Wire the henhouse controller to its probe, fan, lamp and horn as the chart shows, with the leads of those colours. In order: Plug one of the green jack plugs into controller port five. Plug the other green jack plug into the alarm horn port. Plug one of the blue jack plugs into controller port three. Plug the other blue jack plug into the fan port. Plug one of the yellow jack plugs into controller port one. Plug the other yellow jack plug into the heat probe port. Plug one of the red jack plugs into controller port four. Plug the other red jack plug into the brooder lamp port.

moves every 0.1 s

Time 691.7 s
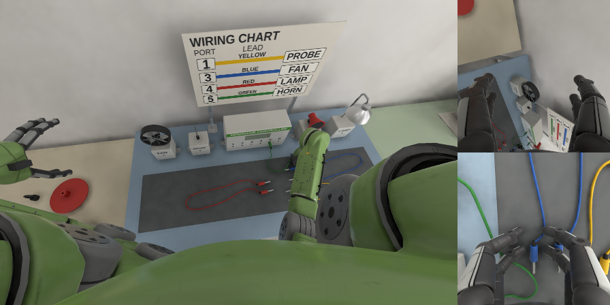C563 R578690330515599503522500402028t519478647i518522647m482522647r482477647e544626255 L374607308500571571503429571126t518574647i518426647m482426647r482574647e424619247 E491563

hold
Rt500501500i500499500m500499500r500501500
R500501500t500507498i500490497m500490497r500510497
Rt500515494i500478491m500478491r500522491
Rt500523490i500467484m500467484r500533484
Rt500518492i500475488m500475488r500525488
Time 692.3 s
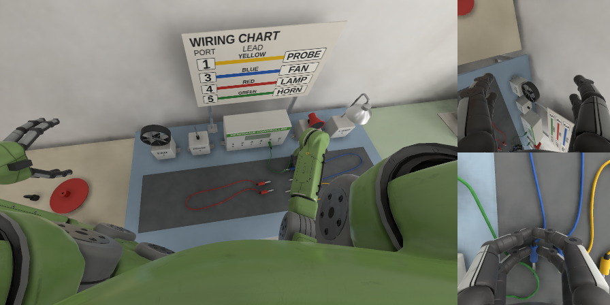C563 R578691330515599503522500402000t518492641i518503639m482511643r482489643e544626255 L374607308500571571503429571126t518574647i518426647m482426647r482574647e424619247 E491563

Rt500490505i500515507m500508504r500493504
Rt500495505i500509507m500508504r500492504
hold
Rt500501501
Ri500498499m500497499r500503499
Rt500510496i500485494m500484494r500517494
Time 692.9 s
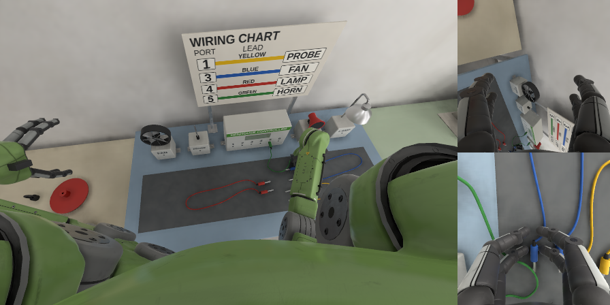C563 R578690331515599503522500402008t519487646i518511646m482516646r482483646e544626256 L374607308500571571503429571126t518574647i518426647m482426647r482574647e424619247 E491563

Rt500519490i500473485m500471486r500529486
Rt500523487i500468480m500466480r500534480
Rt500518490i500475485m500469483r500531483
Rt500516492i500478487m500472485r500528485
Rt500515492i500480488m500474486r500527486
Rt500514493i500481489m500475487r500525487
Rt500513493i500483490m500477488r500524488
Rt500512494i500484491m500478489r500522489
